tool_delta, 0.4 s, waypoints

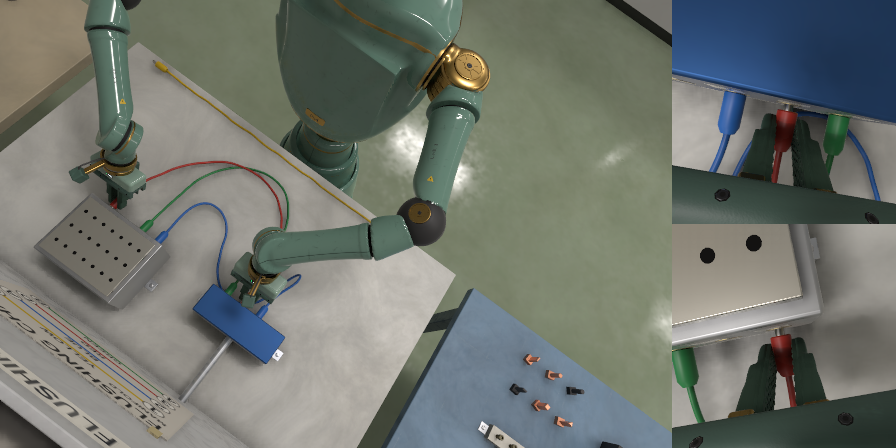R -322 999 362, -21 92 -33, -83 1 56, 15. L -6 999 143, -22 92 -33, -82 1 57, 15. Base. Camera 1921, 19 93 31, 98 -20 0

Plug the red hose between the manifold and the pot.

R513500506500501500485 L513499506500501500485 B500500500
